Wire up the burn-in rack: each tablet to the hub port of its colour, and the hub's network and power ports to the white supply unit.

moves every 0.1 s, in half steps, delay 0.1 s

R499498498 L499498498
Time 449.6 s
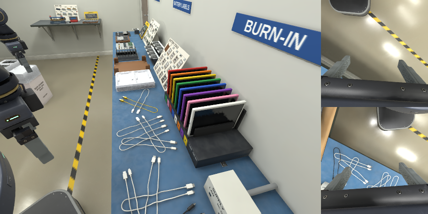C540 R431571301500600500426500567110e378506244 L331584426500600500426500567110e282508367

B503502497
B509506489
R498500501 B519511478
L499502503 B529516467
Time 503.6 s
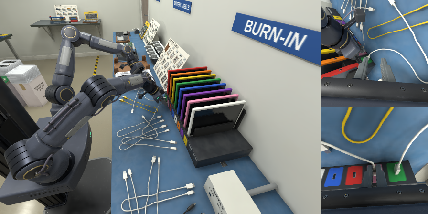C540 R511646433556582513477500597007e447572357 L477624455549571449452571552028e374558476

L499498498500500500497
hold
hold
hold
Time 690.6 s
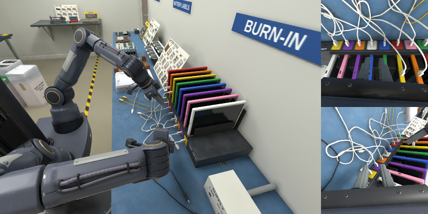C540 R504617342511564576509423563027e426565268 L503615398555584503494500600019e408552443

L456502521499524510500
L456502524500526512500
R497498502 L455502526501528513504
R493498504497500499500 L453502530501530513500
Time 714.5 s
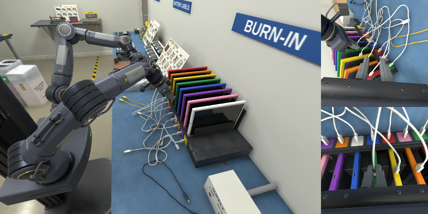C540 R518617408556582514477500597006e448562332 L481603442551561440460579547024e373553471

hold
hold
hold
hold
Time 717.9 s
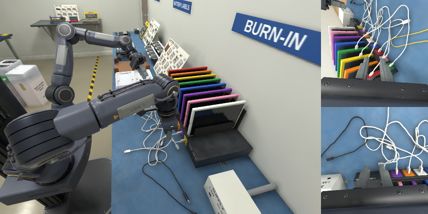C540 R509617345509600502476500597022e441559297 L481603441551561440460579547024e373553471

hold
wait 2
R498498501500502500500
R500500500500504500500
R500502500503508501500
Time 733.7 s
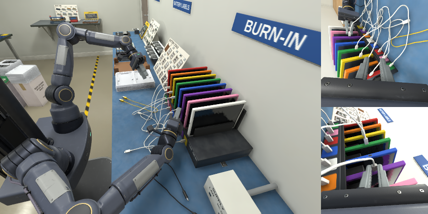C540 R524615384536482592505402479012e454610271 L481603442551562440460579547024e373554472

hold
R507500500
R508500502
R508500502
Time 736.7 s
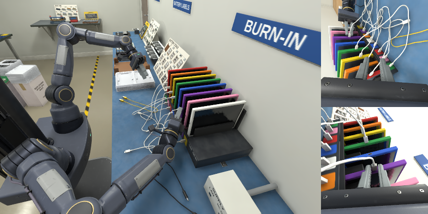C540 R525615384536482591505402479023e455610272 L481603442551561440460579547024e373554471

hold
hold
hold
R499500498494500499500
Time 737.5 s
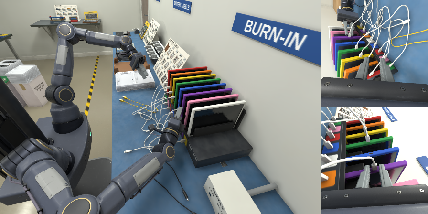C540 R526615384537488592504401485021e454606272 L481603442551561440460579547024e373554472

hold
R499498498
R499498498500500500479
hold
hold
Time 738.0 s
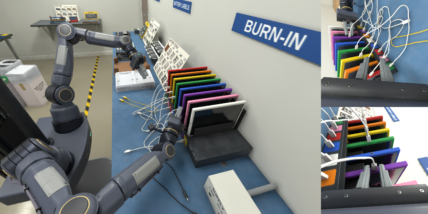C540 R526615384537489592503401487021e454604272 L481603442551561440460579547024e373554472

hold
hold
hold
hold
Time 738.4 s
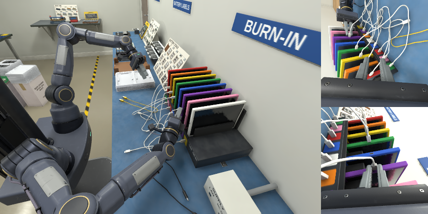C540 R526615384537489592503401487011e454604272 L481603442551561440460579547024e373554472

hold
R498498501497500499500
R498498501494500499500
R498500501489500498500
R500500500486500497500
R499500498485500495500
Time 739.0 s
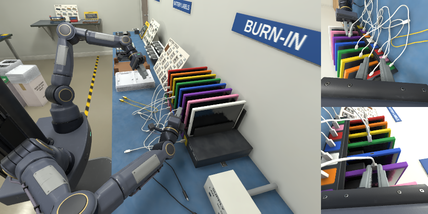C540 R526615384536493593502400492011e454600273 L481603442551562440460579547024e373554472

R499500498488502496500
R500500500492502498500
hold
R499500498
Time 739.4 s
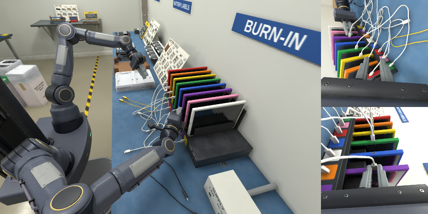C540 R526615384537500593500400500011e453594274 L481603442551561440460579547024e373554472

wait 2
R500500500
R503500501
R504500502
R507500503
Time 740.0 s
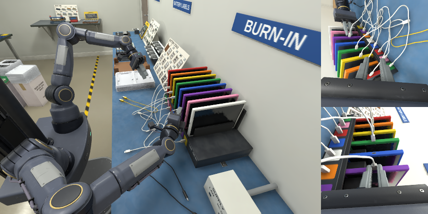C540 R526615384536500593500400500011e453594274 L481603441551561440460579547024e373554472

R509500503
R511500502
hold
hold
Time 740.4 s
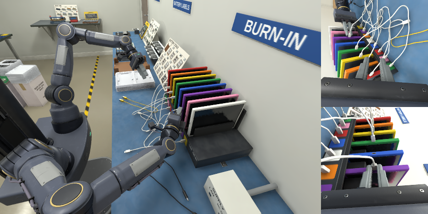C540 R526615384535500594500400500011e453594275 L481603441551561440460579547024e373554472

hold
R507498503
R503498501
R498500501
R494500499
hold
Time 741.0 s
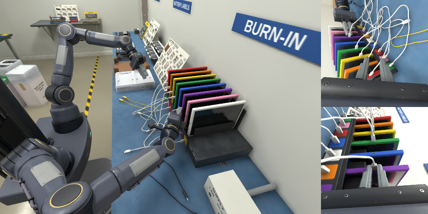C540 R526615384537500593500400501011e453594274 L481603442551562440460579547024e373554472

hold
hold
hold
R496500500500498500514
R496500500500498500510
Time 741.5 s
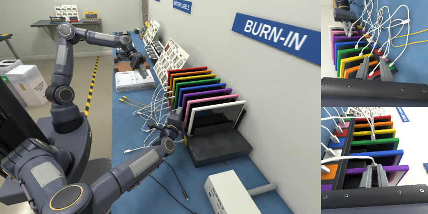C540 R526615384537500593500400500011e453594274 L481603442551561440460579547024e373554472

hold
hold
hold
hold
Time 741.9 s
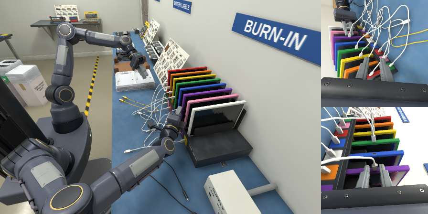C540 R525615384537500593500400500021e453594274 L481603442551561440460579547024e373554471

R498498497
R495498484
R488498470
R483498459
R481498455
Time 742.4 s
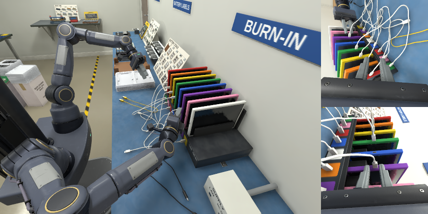C540 R524615381537500593500400501021e451593272 L481603442551561440460579547024e373554471

R481494463494502499500
R482492471492502498503
R483488480486506497500
R484486479479508497500
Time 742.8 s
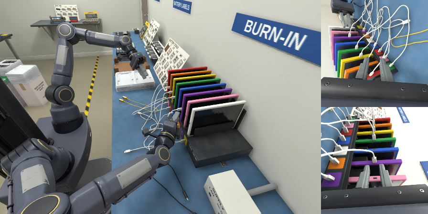C540 R521614373538503593499400504021e445589267 L481603442551561440460579547024e373554472

R484482482475510497500
R486482485470514498495
R485480488468516499500
R485482488467516500494
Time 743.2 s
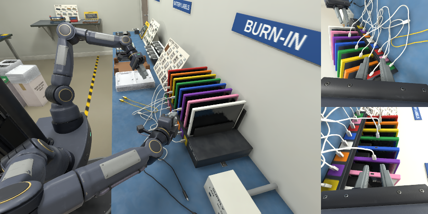C540 R518611369545519587498402522024e436574268 L481603441551562440460579547024e373554472

R486486490466516503504
R489488490470518505500
R487490491474518505500
R487494491477518505500
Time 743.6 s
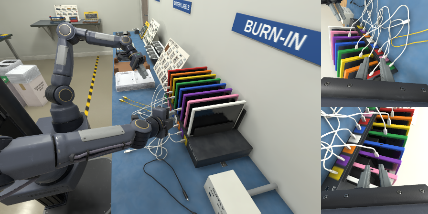C540 R515609367554539574504410544018e425554281 L481603442551561440460579547024e373554472

R488498493478518507500
R488500493481520507500
R488500493483520506503
R488500493484520508500
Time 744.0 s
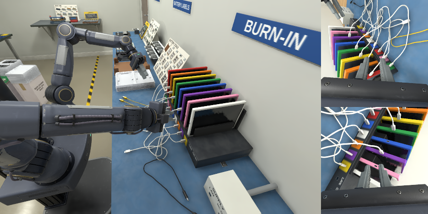C540 R513608366562552559515419557018e416544294 L481603442551562440460579547024e373554472

R490502492483520511500e475480554
R490500495483522511497
R490500492483524511500
R490500495485524510500
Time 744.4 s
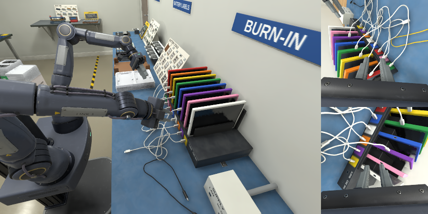C540 R511608364565563542529428563021e410539306 L481603442551561440460579547024e373554472

R491502494486524511500
R491504494486526511500
R491504494487526513500
R490504495489526512500
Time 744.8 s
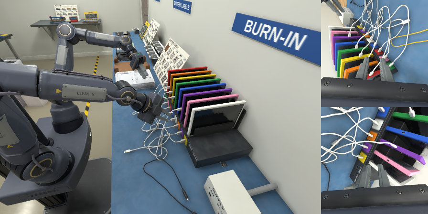C540 R509609363565572523546438563015e406536317 L481603442551561440460579547024e373554471

R490504495490526511500
R491504497491526513503
R492504495493526514500
R492504495491524513500
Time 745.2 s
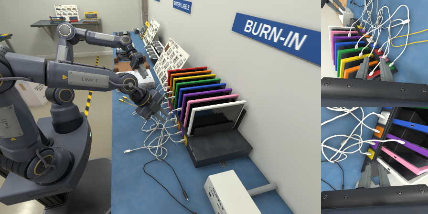C540 R507610362560580503565449556015e405537331 L481603442551561440460579547024e373554471

R492504495493524512500
R491506497494524513496
R492508495496524512500
R492508495496524512500
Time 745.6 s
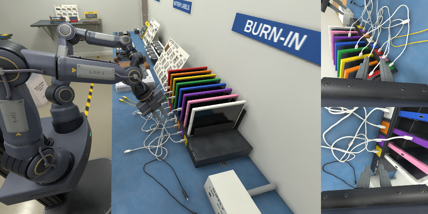C540 R506611362553584491577457547018e407538337 L481603442551561440460579547024e373554471

R492508495498524511506
R492510495498526511500
R491516497498526511500
R492520495498528511500
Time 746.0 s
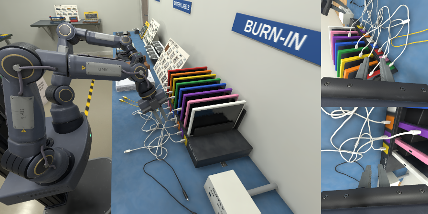C540 R505613361542588480588465532014e410541345 L481603442551561440460579547024e373554471

R492524495499530510500
R492528498499528510500
R492532498500530512500
R493534500502530511500
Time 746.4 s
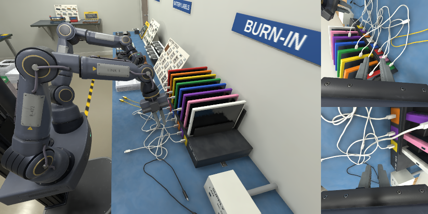C540 R503619361530591471595473513014e414545352 L481603442551561440460579547024e373554471

R494534499501528509500
R493532500501526509500
R493528497503524508500
R495526496504522507500
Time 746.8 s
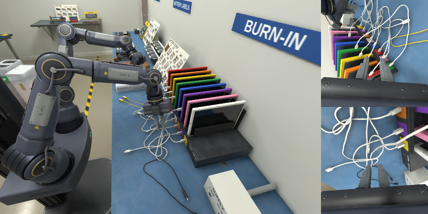C540 R502626361516593466598480492014e421551357 L481603442551561440460579547024e373554471

R495524496502518506500
R496520498500516504500
R496512498502512503500
R496508498
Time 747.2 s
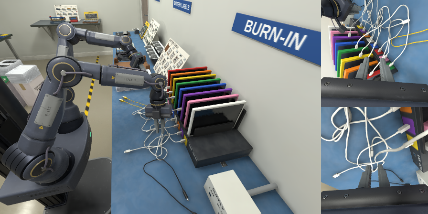C540 R502631361507594466596485477014e425555360 L481603442551561440460579547024e373554471

R496504498501504502500
hold
hold
R497500499502496499494
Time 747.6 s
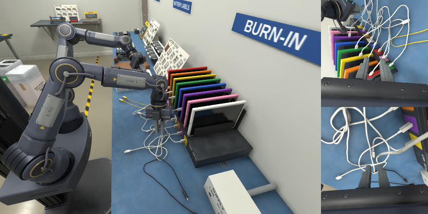C540 R501633361504594466596486474014e426555360 L481603442551561440460579547024e373554471

R497504502502494499500
R498506504
R498510504
R498512504501500502500
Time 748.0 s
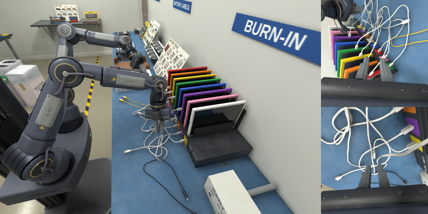C540 R501634362505594467596486476009e426555360 L481603442551561440460579547024e373554471

R496512505501500502497
R498512504
R497514502
R497516499501500502500
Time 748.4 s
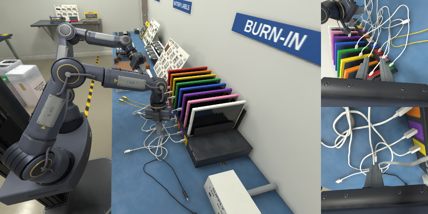C540 R501636363505594467596487476000e426556361 L481603442551561440460579547024e373554471

R500518500
R503516501501500502500
R503514501501500502500
R508510495499500503500
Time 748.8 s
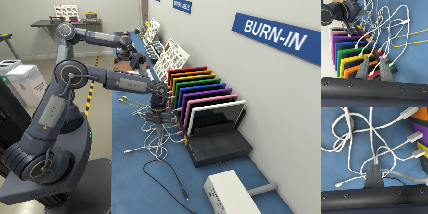C540 R501640364503595468596488476000e428558362 L481603442551561440460579547024e373554471

R513506491499500503500
R517504489501500502500
R514502489501500502508
R507506486502500503500
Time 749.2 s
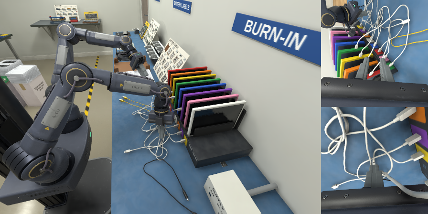C540 R504642362501595468597490476000e432561361 L481603442551561440460579547024e373554471

R501512487502500503511
R498514489
R496514493500500500515
R495510496
